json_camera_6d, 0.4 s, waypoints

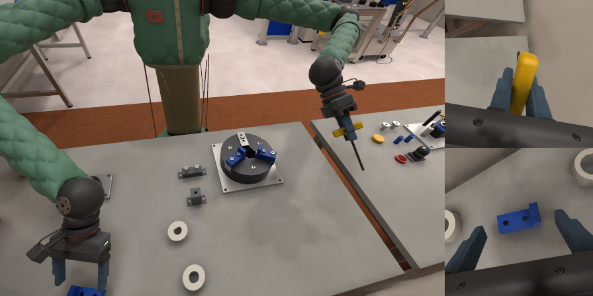R -330 312 472, -12 98 16, -99 -12 3, 90. L 385 -35 609, 38 92 3, -16 10 -98, 17. Camera 648, 6 -65 -76
{"right": {"position": [-0.330, 0.312, 0.472], "rotation": [-0.045, 0.159, -0.986, -0.992, -0.121, 0.026], "gripper": 0.090}, "left": {"position": [0.385, -0.035, 0.609], "rotation": [0.910, -0.372, -0.184, -0.158, 0.099, -0.982], "gripper": 0.017}}

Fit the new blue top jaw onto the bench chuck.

{"right": {"position": [-0.331, 0.360, 0.495], "rotation": [-0.033, 0.163, -0.986, -0.994, -0.111, 0.015], "gripper": 0.090}, "left": {"position": [0.385, -0.035, 0.609], "rotation": [0.909, -0.373, -0.184, -0.158, 0.099, -0.982], "gripper": 0.000}}
